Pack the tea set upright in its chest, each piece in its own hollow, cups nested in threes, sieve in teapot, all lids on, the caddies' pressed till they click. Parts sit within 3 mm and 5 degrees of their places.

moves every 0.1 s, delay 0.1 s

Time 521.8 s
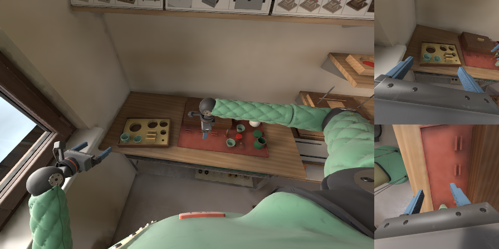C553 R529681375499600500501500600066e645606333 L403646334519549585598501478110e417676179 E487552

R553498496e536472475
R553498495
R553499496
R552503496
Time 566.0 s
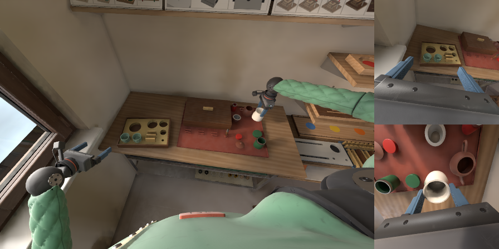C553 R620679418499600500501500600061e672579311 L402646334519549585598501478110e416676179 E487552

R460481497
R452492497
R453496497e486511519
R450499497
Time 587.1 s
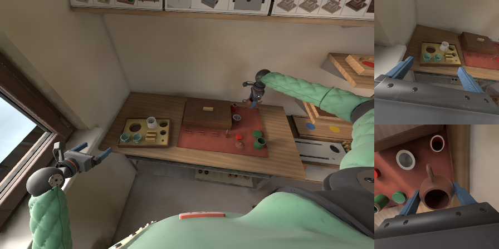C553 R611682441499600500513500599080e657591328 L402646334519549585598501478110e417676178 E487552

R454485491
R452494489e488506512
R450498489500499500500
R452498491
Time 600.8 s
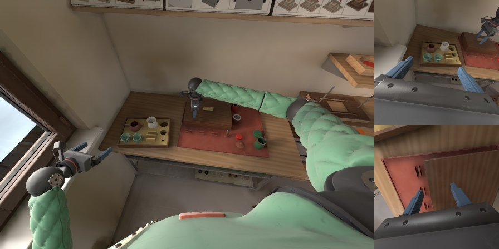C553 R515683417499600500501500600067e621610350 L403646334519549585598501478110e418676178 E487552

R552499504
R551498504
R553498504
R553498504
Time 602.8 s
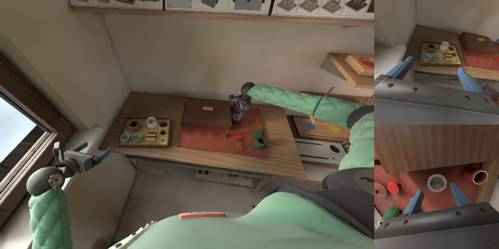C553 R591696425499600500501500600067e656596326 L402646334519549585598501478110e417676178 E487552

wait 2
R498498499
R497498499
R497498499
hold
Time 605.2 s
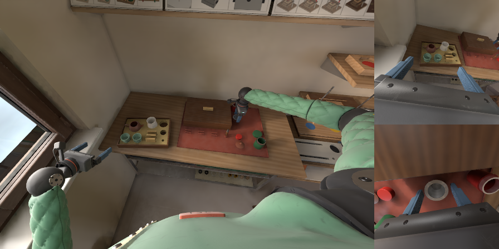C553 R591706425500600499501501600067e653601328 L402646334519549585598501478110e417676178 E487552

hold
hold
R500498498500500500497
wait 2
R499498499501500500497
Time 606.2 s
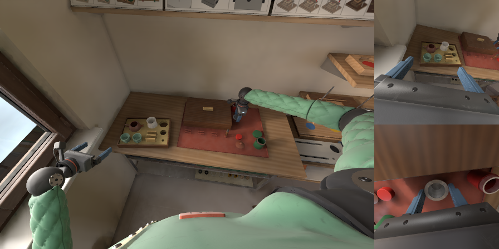C553 R591706425500600499501501600058e653601327 L402646334519549585598501478110e417676178 E487552

hold
R500498499500500500497
hold
hold
hold
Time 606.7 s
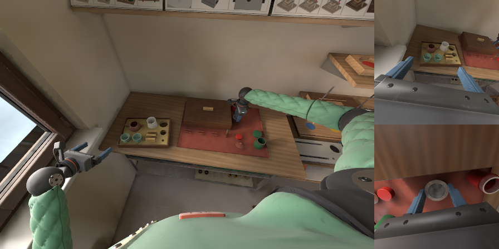C553 R591706425500600499501501600055e653601327 L402646334519549585598501478110e417676178 E487552

hold
R499495498
R499491498
R499483498
R499476498
R499468499
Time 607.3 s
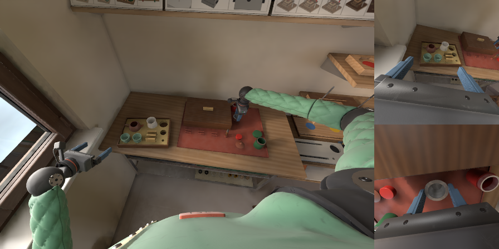C553 R591702425500600499501501600055e655599327 L402646334519549585598501478110e417676178 E487552

R499461500
R493456499
R484458496
R471467495e495494510
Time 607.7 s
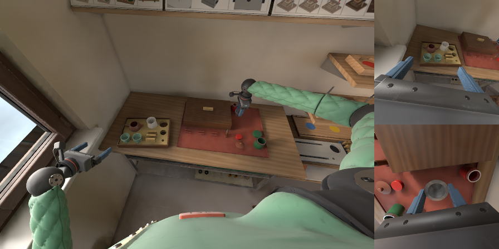C553 R590689425500600499500501600055e657594326 L402646334519549585598501478110e417676178 E487552

R461479495
R454490494
R451495494
R450499494
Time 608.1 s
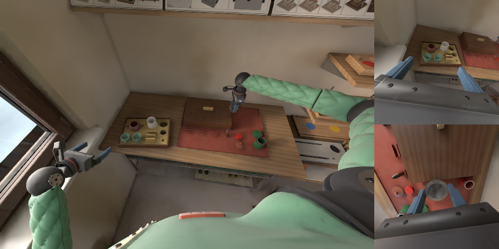C553 R573679423500600499501501600055e652595332 L402646334519549585598501478110e417676179 E487552

R451500494
R450498493
R451497493e473511520
R452496493
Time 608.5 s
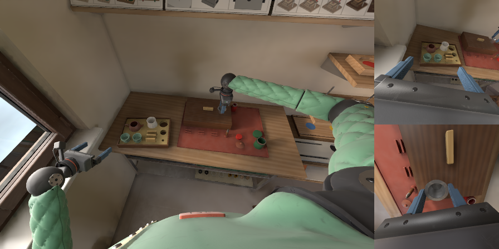C553 R556680421500600499501501600055e645599337 L402646334519549585598501478110e417676178 E487552

R451497494
R452498493
R453497493
R453497493
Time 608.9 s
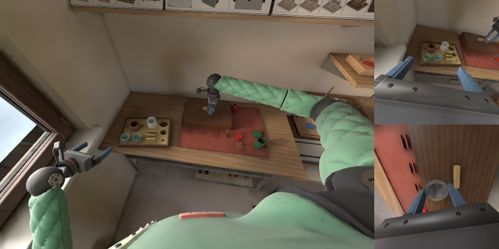C553 R536679419500600499501501600055e635604344 L402646334519549585598501478110e417676178 E487552

R453498494
R452499494
R452499495e462509518
R452498495
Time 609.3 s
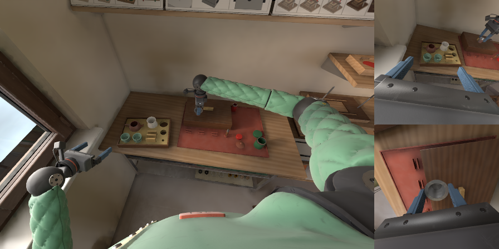C553 R515679417500600499501501600055e618609352 L403646334519549585598501478110e418676178 E487552

R451497496
R452498495
R453498495
R452498494
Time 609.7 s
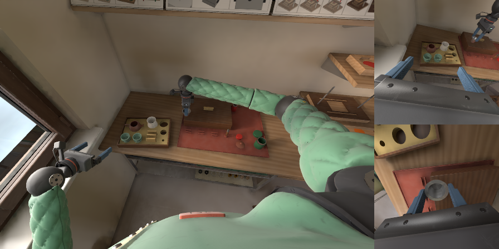C553 R495679416500600499501501600055e603613358 L403646334519549585598501478110e418676178 E487552

R452498494
R452499493e456504511
R451499492
R451499492
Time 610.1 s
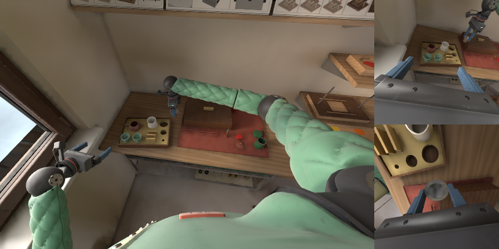C553 R478679414500600499501501600055e591615361 L403646334519549585598501478110e418676178 E487552

R452499492
R455498494
R454498495501500500497
R454499495
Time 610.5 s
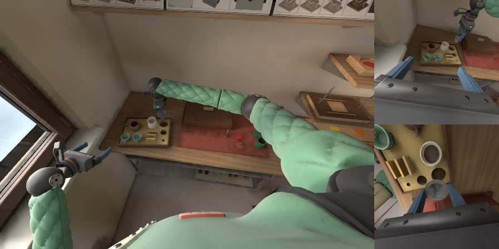C553 R458679411500600499500501600054e574617363 L403646334519549585598501478110e419676178 E487552

R453499494
R451499494e449497501
R452498495
R451498494
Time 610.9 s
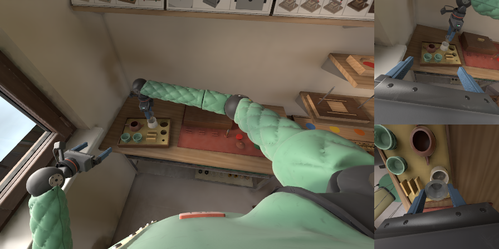C553 R436680409500600499501501600054e550616364 L403646334519549585598501478110e419675178 E487552

R455499493
R460503493
R466508494
R477514496
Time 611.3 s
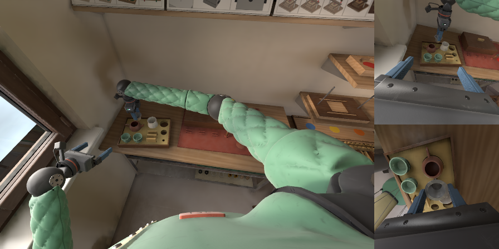C553 R418681407501600499501501600054e533616362 L403646334519549585598501478110e420676178 E487552

R486517498
R495514499
R499509499
hold
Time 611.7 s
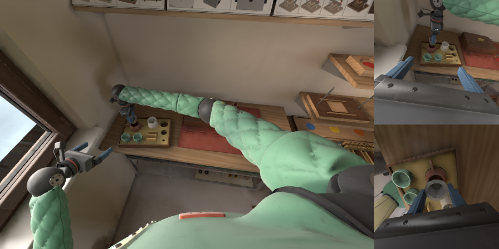C553 R412687407500600499501501600054e528618360 L404646334519549585598501478110e420676178 E487552

hold
hold
hold
hold
hold
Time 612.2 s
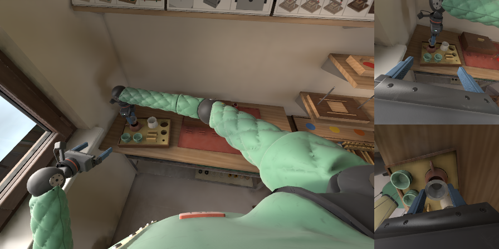C553 R412688407500600500501500600054e528618360 L404646334519549585598501478110e420676178 E487552

R502498499
R503498499
hold
hold
hold
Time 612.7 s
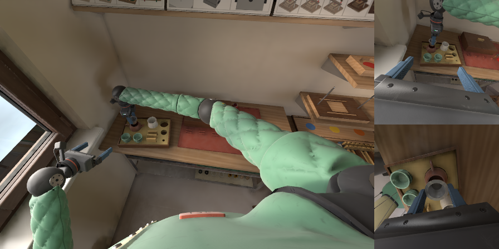C553 R412688407500600500501500600054e528618360 L404646334519549585598501478110e420676178 E487552

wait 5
R501501499
R501504499
R501507498e492500498
R501508498
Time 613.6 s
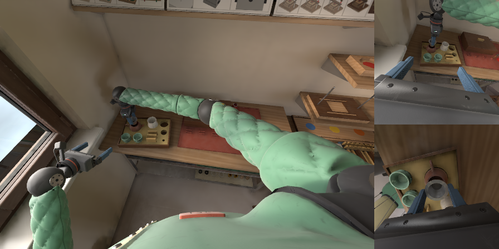C553 R412690407500600500501500600054e528618359 L404646334519549585598501478110e420676178 E487552

R501508498
R501508499
R501509499
R501509499
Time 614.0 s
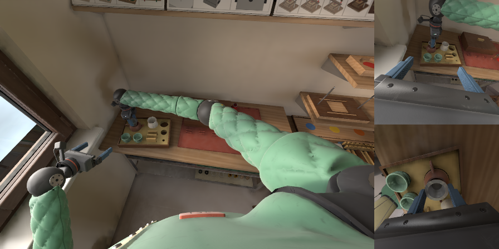C553 R412694406500600500501500600054e527620358 L404646334519549585598501478110e420676178 E487552

R501508499
R501505500
R501502500
hold
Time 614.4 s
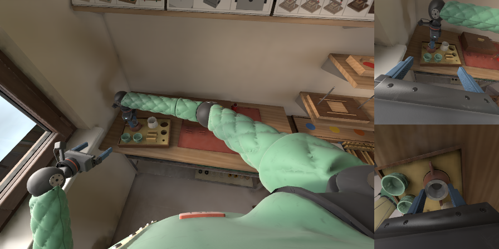C553 R412697407500600500501500600054e526621357 L404646334519549585598501478110e420676178 E487552

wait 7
R502499499
R502500498
R502501498
hold
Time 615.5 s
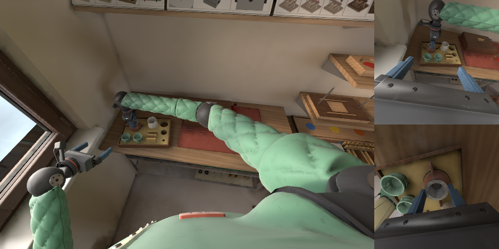C553 R412698406500600500501500600054e526621357 L404646334519549585598501478110e420676178 E487552

R501500500
hold
R501500499
hold
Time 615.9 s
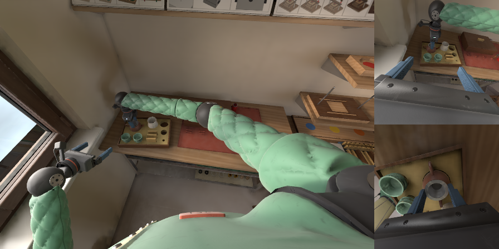C553 R412698407500600500501500600054e526621357 L404646334519549585598501478110e420676178 E487552

R501500499
R501500499
hold
R501498499
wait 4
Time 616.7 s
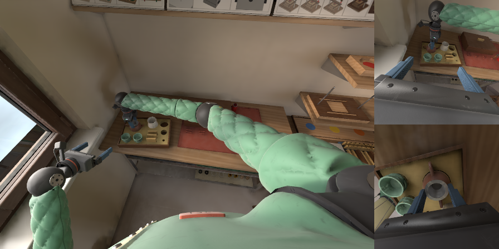C553 R412699406500600500501500600054e526621357 L404646334519549585598501478110e420676178 E487552

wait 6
R502498499500500500509
hold
hold
hold
hold
hold
R501495499
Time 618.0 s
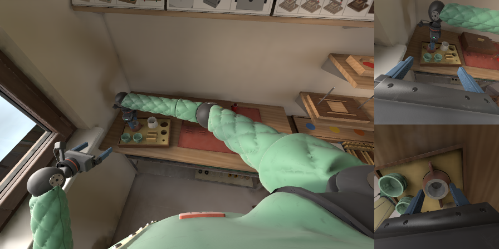C553 R412699406500600500501500600063e526621357 L404646334519549585598501478110e420676178 E487552

R501490499
R501482499
R503476499
R510469497
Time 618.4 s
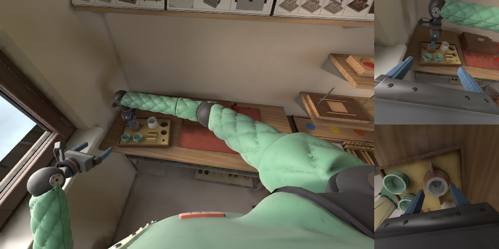C553 R412693406500600500501500600063e528620358 L404646334519549585598501478110e420676178 E487552

R519466495
R533474493
R545486492
R553495490e550505504
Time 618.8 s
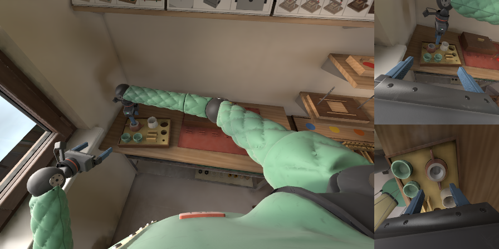C553 R422683404500600500501500600063e537619361 L404646334519549585598501478110e420676178 E487552

R552498489
R551499489
R550500489499500500497
R551499489
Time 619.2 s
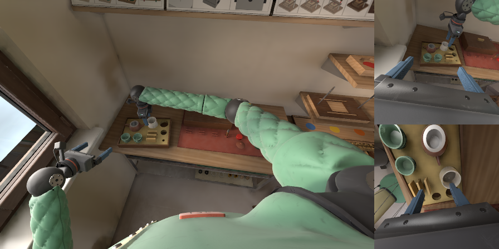C553 R444683400500600500501500600063e564621361 L403646334519549585598501478110e419676178 E487552

R551499489
R552499490500500500497e548498495
R552500489
R552499489500500500497
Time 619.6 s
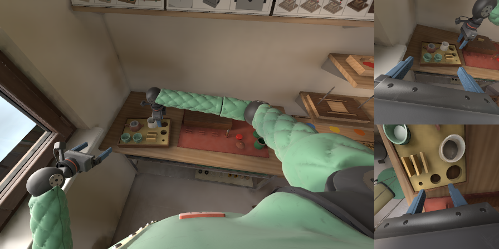C553 R464683396500600500501500600057e584621359 L403646334519549585598501478110e419676178 E487552

R555499489
R553498490499500500497
R554499490
R552499490499500500497
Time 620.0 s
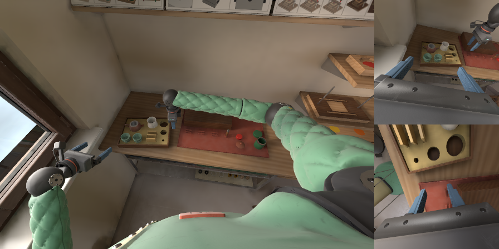C553 R486682391499600500501500600051e605619353 L403646334519549585598501478110e418676178 E487552

R552499491
R552499491500500500497e544487484
R551499491
R552498490500500500497
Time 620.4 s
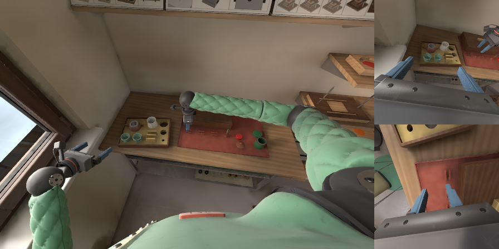C553 R505682388499600500501500600045e620616347 L403646334519549585598501478110e418676178 E487552

R551498488
R551498488500500499497
R551499489
R552499489500500500497
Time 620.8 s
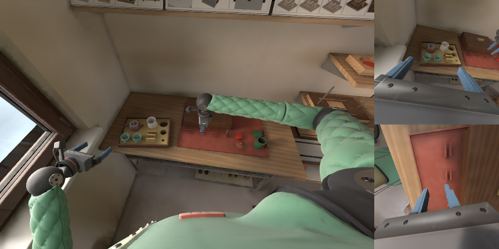C553 R528682384500600500500500600039e642608335 L403646334519549585598501478110e417676179 E487552

R552499488
R550499490500500500497e535476476
R551499491
R552499491500500500497
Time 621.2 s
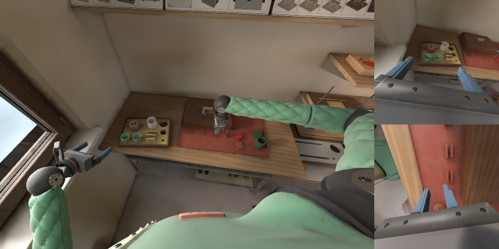C553 R549682380499600500501500600033e658598324 L402646334519549585598501478110e417676179 E487552

R552499490
R551499489
R549499488
R549501488
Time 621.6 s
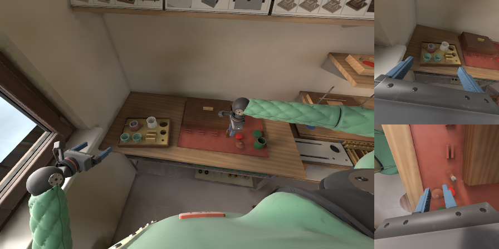C553 R568683376499600500500500600030e667589314 L402646335519549585598501478110e417676179 E487552

R549507489
R538519492499501500503
R525530495
R510532497500500499500
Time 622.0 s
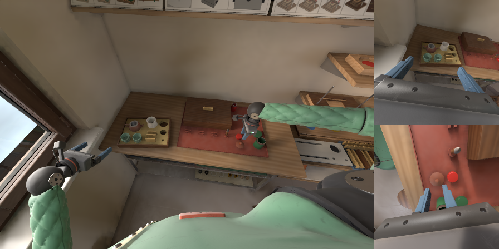C553 R586688373499600499501501600030e676580304 L402646335519549585598501478110e416676180 E487552

R502527498
R499517499501500500503
R499509499501500500503e496503504
R499503498500500500497
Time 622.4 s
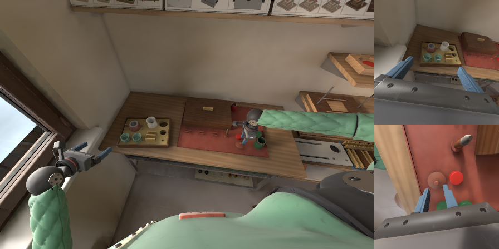C553 R587699372499600500501500600033e674584304 L402646335519549585598501478110e417676179 E487552

hold
R499499499500500500496
hold
hold
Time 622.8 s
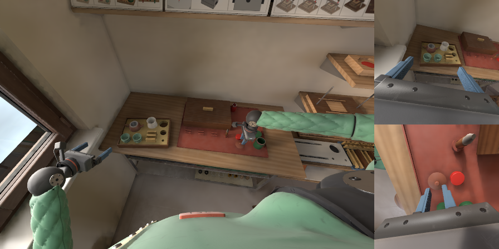C553 R587700373499600499501501600028e674585305 L402647335519549585598501478110e417676179 E487552

hold
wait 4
R498498498
hold
R498498499
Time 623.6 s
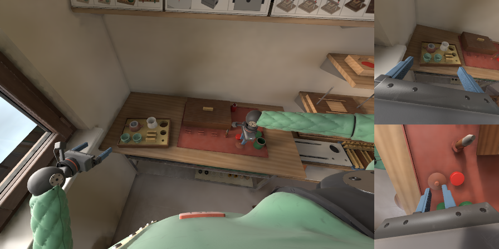C553 R587700372499600499501501600028e674585305 L402647335519549585598501478110e417676179 E487552

hold
hold
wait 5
R500507500
R500515501501500499500
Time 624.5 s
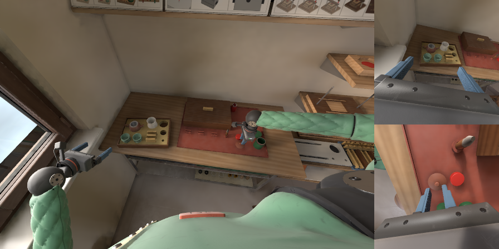C553 R587701373499600499501501600028e674586305 L402647335519549585598501478110e417676179 E487552

R499521500
R499519499
R499512498
R500503499
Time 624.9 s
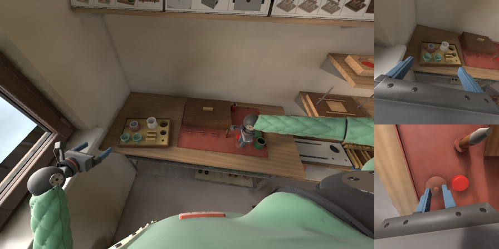C553 R587709373500600500501500600028e672589306 L402647335519549585598501478110e417676179 E487552

hold
hold
R499498499500500500495
hold
hold
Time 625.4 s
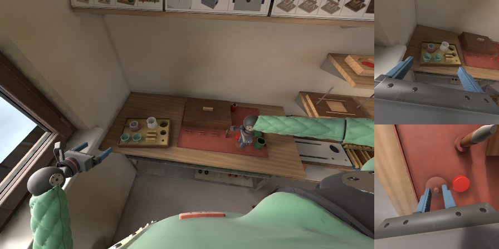C553 R587709373500600500501500600028e672590307 L402647335519549585598501478110e417676179 E487552

R500498499500500500495
hold
R499498499500500500495
hold
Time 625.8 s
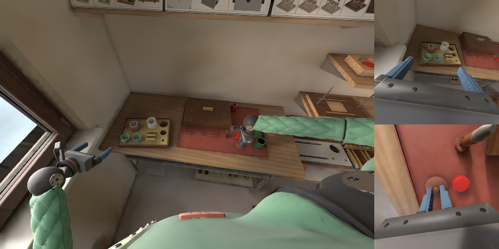C553 R587709373500600500501500600014e672590306 L402647335519549585598501478110e417676179 E487552

R499499499500500500496
R500498499
R500498499500500500496
R500498499501500500505
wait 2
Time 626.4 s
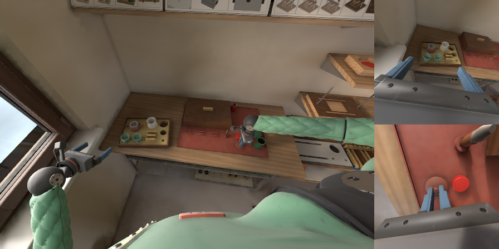C553 R587709373500600500501500600014e672590306 L402647335519549585598501478110e417676179 E487552

hold
R498496499
R498492499
R499484499
R500476499
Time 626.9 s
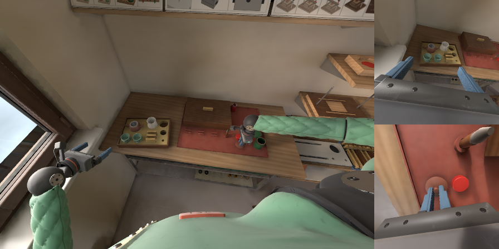C553 R586708373500600500501500600014e672589306 L402647335519549585598501478110e417676179 E487552

R500468498
R498462497
R493458499
R484458503
